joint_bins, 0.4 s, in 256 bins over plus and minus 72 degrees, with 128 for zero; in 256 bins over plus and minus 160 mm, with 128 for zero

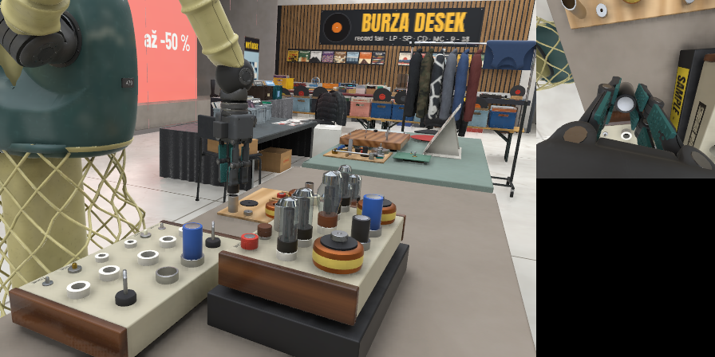R joints 136 23 17 122 -63 -32 -2, 612 -209 163, 0 0 -100, 84 -53 0, 27. Torso joints 723. Base. Camera 941 -1129 409, -25 94 -25, 96 27 4

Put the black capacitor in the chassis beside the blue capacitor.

135 144 118 126 127 121 112 1 127 128 128 128
